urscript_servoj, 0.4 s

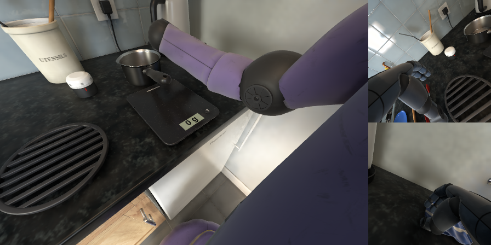R joints 40 2 -3 60 -56 -102 103, 542 -419 23, 9 -40 -91, -33 -88 35, 23, tips 16 21 105, 26 60 106, 7 60 106. L joints 100 34 -101 122 -126 82 -87, 456 104 183, 0 0 -100, -100 0 0, 83, tips 17 11 104, 26 -92 107, 7 -92 107. Torso joints 430. Head -40 48. Camera 205 -51 247, 51 -43 -74, -64 -77 0
servoj([0.6919, 0.0351, -0.0497, 1.0547, -0.9856, -1.7772, 1.8060]) # right
rq_move(184) # right
set_thumb([0.016, 0.021, 0.105]) # right
set_index([0.026, 0.060, 0.106]) # right
set_middle([0.007, 0.060, 0.106]) # right
servoj([1.7506, 0.5890, -1.7550, 2.1292, -2.1931, 1.4246, -1.5138]) # left
rq_move(0) # left
set_thumb([0.017, 0.011, 0.104]) # left
set_index([0.026, -0.092, 0.107]) # left
set_middle([0.007, -0.092, 0.107]) # left
set_torso([0.430])
set_head([-0.6971, 0.8364])

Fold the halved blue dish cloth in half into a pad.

servoj([0.6881, 0.0341, -0.0513, 1.0698, -0.9877, -1.7852, 1.7975]) # right
rq_move(212) # right
set_thumb([0.017, 0.027, 0.105]) # right
set_index([0.026, 0.056, 0.106]) # right
set_middle([0.007, 0.056, 0.106]) # right
